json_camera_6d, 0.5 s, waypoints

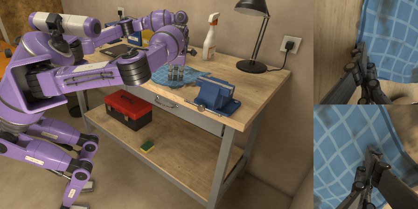R 95 -136 1081, 0 70 71, -8 71 -70, 0. L 112 -255 1263, -12 97 21, -29 17 -94, 0. Camera 1397, 0 -84 -55
{"right": {"position": [0.095, -0.136, 1.081], "rotation": [0.997, 0.050, -0.056, -0.075, 0.708, -0.702], "gripper": 0.000}, "left": {"position": [0.112, -0.255, 1.263], "rotation": [0.950, 0.175, -0.260, -0.289, 0.167, -0.943], "gripper": 0.000}}

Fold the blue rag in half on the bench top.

{"right": {"position": [0.095, -0.113, 1.050], "rotation": [0.997, 0.053, -0.054, -0.076, 0.707, -0.703], "gripper": 0.000}, "left": {"position": [0.112, -0.252, 1.265], "rotation": [0.949, 0.178, -0.258, -0.288, 0.169, -0.943], "gripper": 0.000}}
